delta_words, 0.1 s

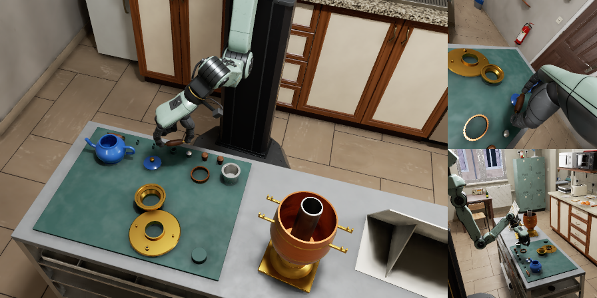R -112 948 809, 0 100 0, -97 0 -24, 40, tips 20 16 149, 20 95 150, 8 54 75, -14 52 68. Base. Camera 1093, 3 77 64, 100 -4 0

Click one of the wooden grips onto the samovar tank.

R right 28 up 16 near 28 ccw 7 close 15t501513499i501488499m500499500r500500500 B500500500
